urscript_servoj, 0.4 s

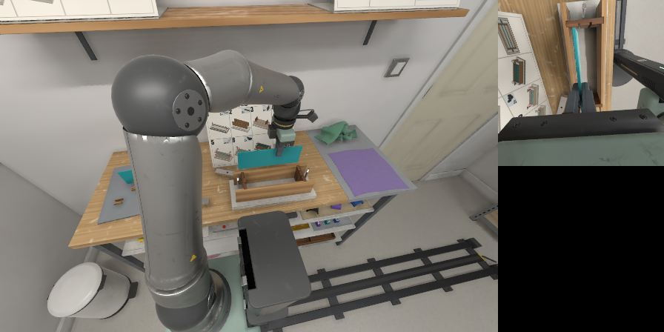R joints 105 18 -30 99 10 66 -138, -268 -370 1082, 0 0 -100, 1 100 0, 4. Torso joints 516. Base. Head -100 48. Camera -81 72 1526, -12 -66 -74, -98 17 0
servoj([1.8402, 0.3072, -0.5226, 1.7309, 0.1703, 1.1501, -2.4007])
rq_move(247)
set_torso([0.516])
set_base([0.000, 0.000, 0.0000])
set_head([-1.7450, 0.8380])

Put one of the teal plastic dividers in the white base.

servoj([1.8857, 0.3664, -0.5218, 1.7508, 0.2081, 1.0814, -2.4570])
rq_move(254)
